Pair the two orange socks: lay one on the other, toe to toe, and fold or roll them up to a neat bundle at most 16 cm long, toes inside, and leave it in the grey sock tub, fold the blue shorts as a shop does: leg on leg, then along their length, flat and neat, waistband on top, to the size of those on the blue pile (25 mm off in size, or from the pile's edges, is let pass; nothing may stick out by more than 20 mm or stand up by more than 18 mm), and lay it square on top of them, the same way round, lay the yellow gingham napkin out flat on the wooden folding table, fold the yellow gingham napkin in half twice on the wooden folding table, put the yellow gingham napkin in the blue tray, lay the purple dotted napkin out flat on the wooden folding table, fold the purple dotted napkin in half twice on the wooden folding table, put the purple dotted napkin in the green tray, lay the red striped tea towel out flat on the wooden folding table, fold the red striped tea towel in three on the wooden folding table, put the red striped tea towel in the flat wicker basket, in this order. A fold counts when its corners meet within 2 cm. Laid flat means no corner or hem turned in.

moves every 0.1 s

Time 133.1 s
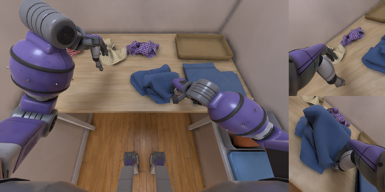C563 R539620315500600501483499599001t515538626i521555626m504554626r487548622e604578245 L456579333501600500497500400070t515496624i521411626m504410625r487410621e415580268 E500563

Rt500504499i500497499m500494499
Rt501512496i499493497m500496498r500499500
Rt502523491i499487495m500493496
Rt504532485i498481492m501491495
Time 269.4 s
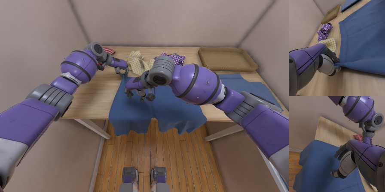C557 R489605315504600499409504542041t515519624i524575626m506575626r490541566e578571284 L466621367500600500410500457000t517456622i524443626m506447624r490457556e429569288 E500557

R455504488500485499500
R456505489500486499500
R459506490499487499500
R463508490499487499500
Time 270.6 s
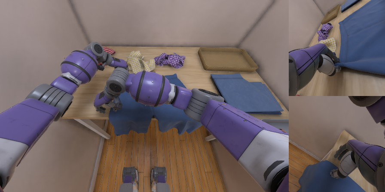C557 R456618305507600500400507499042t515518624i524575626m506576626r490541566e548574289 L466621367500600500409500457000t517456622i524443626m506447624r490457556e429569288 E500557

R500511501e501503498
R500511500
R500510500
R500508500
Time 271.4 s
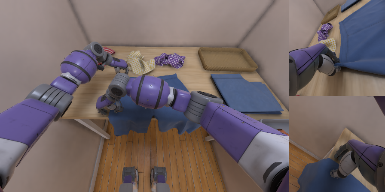C557 R456623305507600500400507499042t515518625i524575626m506575625r490541566e548575288 L466621367500600500410500457000t517456622i524443626m506447624r490457556e428569288 E500557

hold
R501502500t500506500i500494500m500495500
R502502500t500512500i500488500m500489500
R503502500t500513500i500487500m500488500
R504502500t500512500i500488500m500488500
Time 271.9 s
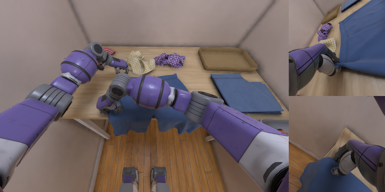C557 R457623305507600500400507499021t515527625i524563626m506564626r490541566e548575288 L466621367500600500410500457000t517456622i524443626m506447624r490457556e428569288 E500557

R503502500t500506500m500494500
R502502500t500507499m500496499
R502502500t501514496i499493498m500494498r500500499
Rt502524491i498488495m500490495r500500497
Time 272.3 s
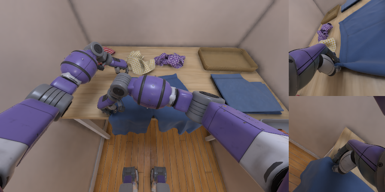C557 R458623305507600500400507499004t515536624i523555625m506556624r490541566e549575288 L466621367500600500410500457000t517456622i524443626m506447624r490457556e428569288 E500557

Rt503522492m499490496
Rt502513496i499494498m499494498r500500497
Rt502510497i499496499m500496498r500500497
Rt501508497m500496498
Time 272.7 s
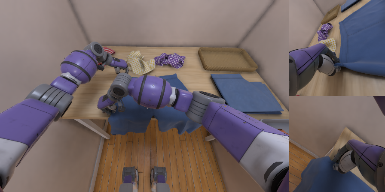C557 R458623305507600500400507499000t515539623i523553624m506555624r490541562e549575288 L466621367500600500409500457000t517456622i524443626m506447624r490457556e428569288 E500557

Rt501509497m500495498r500500497
Rt502516494i498492497m499492496
R500500500t503519493i498491497m499491496r500501497
Rr500501497
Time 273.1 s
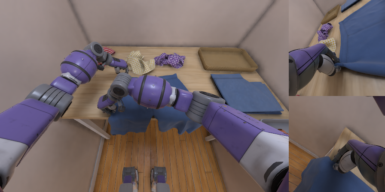C557 R458623305507600500400507499000t515539623i523553625m505555624r490541558e549575288 L466621367500600500410500457000t517456622i524443626m506447624r490457556e428569288 E500557

R500500500i498491496
Rt503519492i498490496m500490495r500501498
R500500500
Rr500501499
hold
R500500500
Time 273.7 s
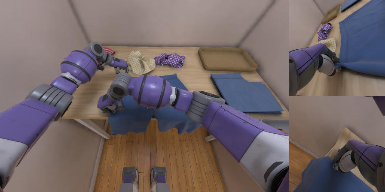C557 R458623305507600500400507499000t515539623i523552625m505555624r490543555e549575288 L466621367500600500410500457000t517456622i524443626m506447624r490457556e428569288 E500557

R501497499500500501500 L501497500
R503493499 L502494500
R505488500500500502500 L503491501
R506484500500500503500t502520492 L505488501
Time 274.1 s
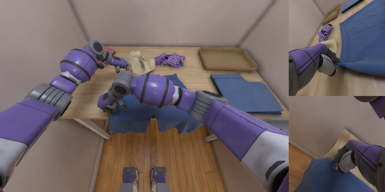C557 R459619305505600500400505499000t515539623i523552625m505554624r490543555e551575288 L467618367500600500410500457000t517456622i524443626m506447624r490457556e428568288 E500557

R506483500500500503500 L506486500
R506484500500500503500 L505487500
R508483500500500503500 L506486501500499500500
R511483500500501503500 L508485500
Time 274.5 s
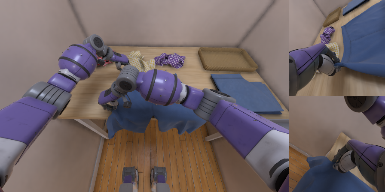C557 R462612305500600500400500499000t515540623i523552625m505555625r490543555e556574289 L470612367500600500410500457000t517456622i524443626m506447624r490457556e428567288 E500557

R514482500 L511483500499499501500
R516481500500501502500 L513482500499498501500
R517481500 L515482500499498501500
R518481500499501502500 L514483500499498501500
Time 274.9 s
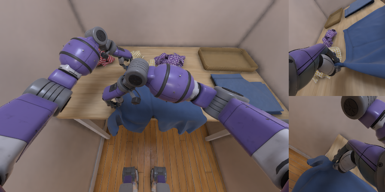C557 R469604305497600500400497501000t515540623i523552625m505555625r490543555e564572289 L475604367498600499411498455000t517456622i524443626m506447624r490457556e429565290 E500557

R518481500 L514482500500498501500
R519480500500501501500 L515482500500498501500
R520481499500501502500 L516484500499499501500
R521483500500502502500 L517486500499499501500
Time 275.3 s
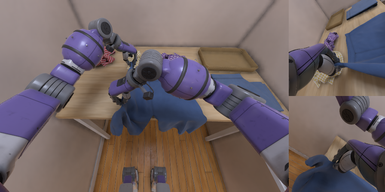C557 R477595305494600500400494503000t515540623i523552625m505555625r490543555e572569289 L482597367497600498412496453000t517456622i524443626m506447624r490457556e432563292 E500557

R522486500 L517488500499499502500
R523487500500501501500 L519489500499499502500
R523487500500501502500 L519489501499498501500
R523488499499501502500e524491492 L519490500499498501500
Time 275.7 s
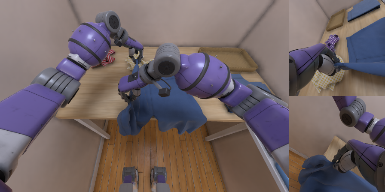C557 R487590305492600501400492504000t515540623i523552625m505555625r490543555e581567286 L490592367495600497413494451000t517456622i524443626m506447624r490457556e436560295 E500557

R523487499499501502500 L519490500499499501500
R522487499500501501500 L519490501499499502500
R518490499500501501500 L515492501
R513493500 L511493500
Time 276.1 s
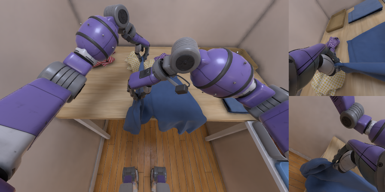C557 R495585304490599501401490506000t515540623i523552625m505555625r490543555e590563283 L497589367493600495414491450000t517456622i524443626m506447624r490457556e442557298 E500557

R507496500 L505497500
hold
hold
hold
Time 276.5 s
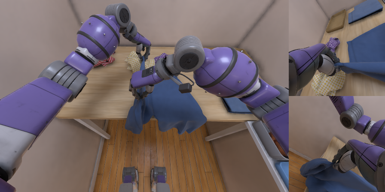C557 R497585304490599501401490506000t515540623i523552625m505555625r490543555e592562282 L497588367493600495414491450000t517456622i524443626m506447624r490457556e443556298 E500557

hold
hold
hold
hold
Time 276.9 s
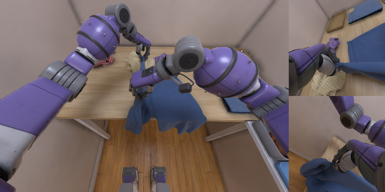C557 R497585304490599501401490506000t515540623i523552625m505555625r490543555e592562282 L497588367493600496414491450000t517456622i524443626m506447624r490457556e443556298 E500557

hold
hold
hold
hold
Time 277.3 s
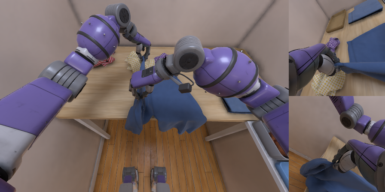C557 R497585304490599501401490506000t515540623i523552625m505555625r490543555e592562282 L497588367493600495414491450000t517456622i524443626m506447624r490457556e443557298 E500557

hold
hold
hold
hold
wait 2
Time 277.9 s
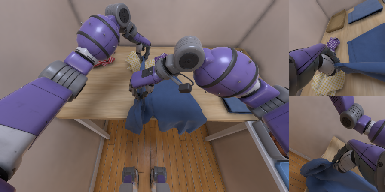C557 R497585304490599501401490506000t515540623i523552625m505555625r490543555e592562282 L497588367493600495414491450000t517456622i524443626m506447624r490457556e443557298 E500557

hold
hold
hold
R505499500500500501500 L504500500
R511498500 L508500500500499500500
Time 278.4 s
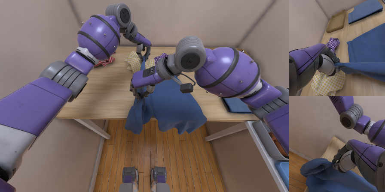C557 R498584304489599500401489506000t515540623i523552625m505555625r490543555e593562281 L499588367493600495414491450000t517456622i524443626m506447624r490457556e443556298 E500557

R518498500500501502500 L513500500500499501500
R522497500500501503500 L516500500500499501500
R524497499 L518499500
R524496499500500502500 L517499500500499500500
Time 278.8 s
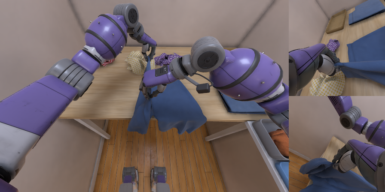C557 R507583304486599501401486507000t515540623i523552625m505555625r490543555e600561275 L505588367492600495415491448000t517456622i524443626m506447624r490457556e448556299 E500557

R523497499500501502500 L517500500500498501500
R523498499500501502500 L517501500
R518498499500500502500m500489495 L514500500
R513499500500500501500 L509500501500499500500
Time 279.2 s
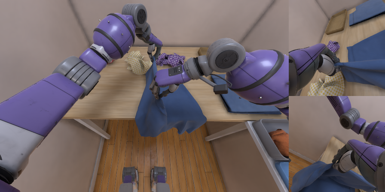C557 R516582304483598501402483507000t515540623i523552625m505555625r490543555e608558268 L512588367491599495416490447000t517456622i524443626m506447624r490457556e453554300 E500557

R507499500 L505500501
hold
Ri498489496
hold
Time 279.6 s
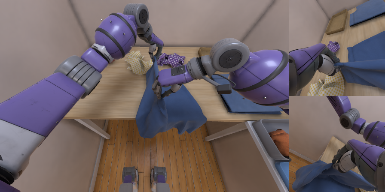C557 R517582304483599501402483508000t515539623i524552625m506554625r490543555e609557266 L513588367491599495416490446000t517456622i524443626m506447624r490457556e454554300 E500557

hold
Rt502521492
hold
R499500499 L498500499 B501499500
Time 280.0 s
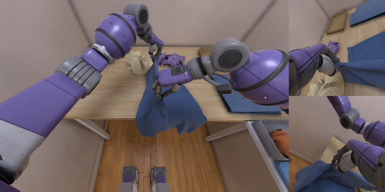C557 R517582304483599501402483508000t515539624i525551625m506555625r490543555e609557267 L512588367491599495416490446000t517456622i524443626m506447624r490457556e454554300 E500557

R497500499m500488494 L497500499 B501497500
R496500499t502521491 L496500499 B501496500
R495500498 L495500499 B502494500
R493500497 L493499498 B502493500
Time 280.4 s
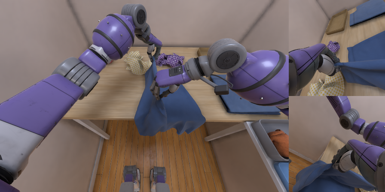C557 R515582304483599501402483508000t515539624i525551625m508555625r490543555e608558267 L510588366491599495416490446000t517456622i524443626m506447624r490457556e452555299 E500557

R492500497i496489496 L492500498 B503492500
R491500497 L491500497 B503491500
R490500496t502522491i496489495 L490500496 B504490500
R490500496m497488494 L490500496 B504489500
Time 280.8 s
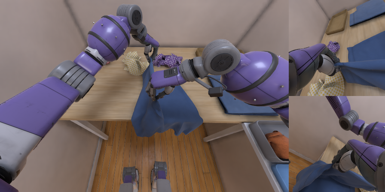C557 R511582302483599501402483508000t515539624i524551625m508554625r490543555e606559269 L506588365491599495416490446000t517456622i524443626m506447624r490457556e448557298 E500557

R488499496 L488500496 B504488500
R487499495 L487501496499500500500 B504487500
R487500495m500488494 L486500496 B505486500
R485500495 L486499495 B505485500
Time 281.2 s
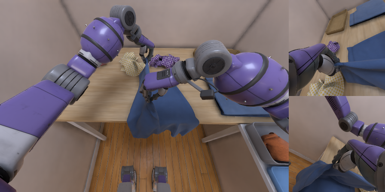C557 R505582300483599501402483508000t514539624i523551625m505554625r490543555e602561272 L501588363491599495416490446000t517456622i524443626m506447624r490457556e443559297 E500557

R485500495 L486500495e484502497 B505485501
R485500494 L485501495 B505485501
R485499494 L484500495 B505485500
R484499494 L484500495 B506484500
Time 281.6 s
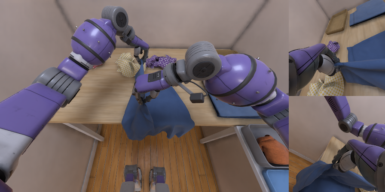C557 R498582298483599501402483508000t514539624i523551625m505554625r490543555e597563276 L494588360491599494416490446000t517456622i524443626m506447624r490457556e436560295 E500557

R484500494 L485500495 B506484500
R485500495 L484500495 B505484500
R484500495e489502508 L484500494 B505484500
R484499494 L485499494 B505484500
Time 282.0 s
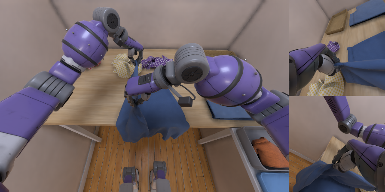C557 R492582295483599501402483508000t514539624i523551625m505554625r490543555e591565280 L487588358491599495416490446000t517456622i524443626m506447624r490457556e431562293 E500557

R485499495 L485500496 B506485500
R486500495 L485501496 B505485500
R486500495 L486500496 B505486500
R487500494 L487499495 B505487500
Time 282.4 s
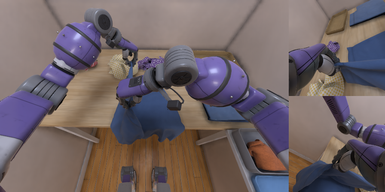C557 R485582293483599501402483508000t514539624i523551625m505554625r490543555e585567283 L481588356491599494416490446000t517456622i524443626m506447624r490457556e426563290 E500557

R488500495 L487499495 B504487500
R488500497 L488500497 B504488500
R489499496 L489500497 B504489500
R490499496 L491500497 B503491500
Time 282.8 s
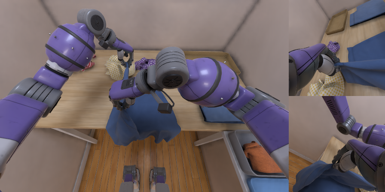C557 R480582292483599501402483508000t514539624i523551625m505554625r490543555e580568285 L476588354491599494416490446000t517456622i524443626m506447624r490457556e422563288 E500557

R492500497 L492501497 B503492500
R493500497 L493500497 B502493500
R495500498 L494500498 B502494501
R496500498 L496500499 B502495500
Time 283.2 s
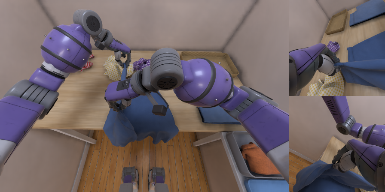C557 R478582291483599501402483508000t514539624i523551625m505554625r490543555e578569286 L474588353491599494416490446000t517456622i524443626m506447624r490457556e420564287 E500557

R496500499 L497500499
L498500500 B500498500
R499500499
hold
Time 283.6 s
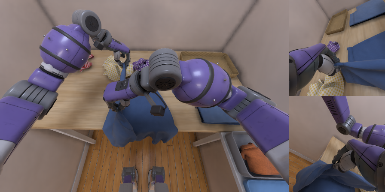C557 R477582290483599501402483508000t514539624i523551625m505554625r490543555e577569287 L473588353491599494416490446000t517456622i524443626m506447624r490457556e420564287 E500557

hold
hold
hold
hold
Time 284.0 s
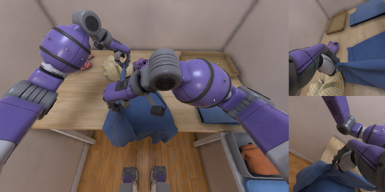C557 R477582290483599501402483508000t514539624i523551625m505554625r490543555e577569287 L473588353491599494416490446000t517456622i524443626m506447624r490457556e420564287 E500557

hold
L500500500
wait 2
R501500500
R505501500 L503501500
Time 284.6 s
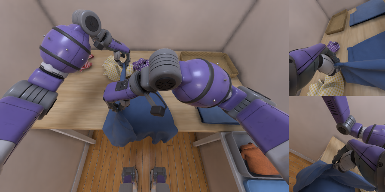C557 R477582290483599501402483508000t514539624i523551625m505554625r490543555e577569287 L473588353491599494416490446000t517456622i524443626m506447624r490457556e420564287 E500557

R511503500500500501500 L507503501499501501500
R519505500500500502500 L513505501499502502500
R524506501500500503500 L516506501499502503500
R526507501500500503500 L517506501499502503500
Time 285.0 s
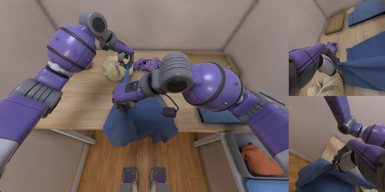C557 R484584291480598501402480508000t514539624i523551625m505554625r490543555e586569281 L478591353489599493415487448000t517456622i524443626m506447624r490457556e423564289 E500557

R526508500500500503500 L517506501499502503500
R525508500500501503500 L517506501498502503500
R525507500500500503500 L517506501498502502500
R526507500500500503500 L517506501499502502500
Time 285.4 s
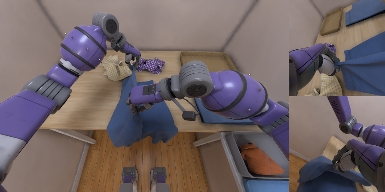C557 R495587291476597502403476508000t514539624i523551625m505554625r490543555e599568271 L485593353484598491414482452000t517456622i524443626m506447624r490457556e430563292 E500557

R525509501500500503500 L516507501499502503500
R524511501500500503500 L516509501499503503500
R523514500500500502500 L515512501499503503500
R521516500500501502500 L515513501499503503500
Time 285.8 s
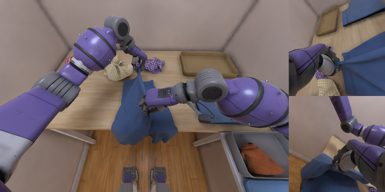C557 R505592291472596502404472508000t514539624i523551625m505554626r490543555e609564261 L491597354480597490413477455000t517456622i524443626m506447624r490457556e436563294 E500557

R520517500500500502500 L516514501499503503500
R520517500500500502500 L516514501499503503500
R521518500500500502500 L515515501498503503500
R520518500500500502500 L514514501498503502500
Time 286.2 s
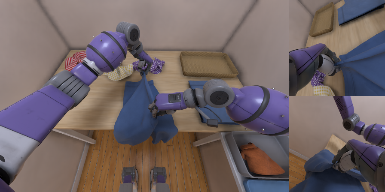C557 R514599292468595502405468508000t514539624i523551625m505554626r490543555e615560253 L498603354475596489413472460000t517456622i524443626m506447624r490457556e444562295 E500557

R519518500500500502500 L514514501499503502500
R516514500 L512511501500503502500
R512510500500500501500 L508507501500502502500
R506505499 L504504500
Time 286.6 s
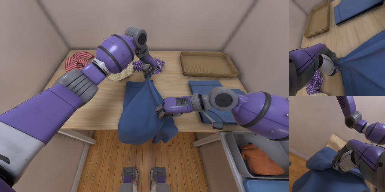C557 R520605292466594503406466508000t514539624i523551625m505554626r490543555e618558247 L503608354471595489412469464000t517456622i524443626m506447624r490457556e450562296 E500557

hold
R500500499
hold
hold
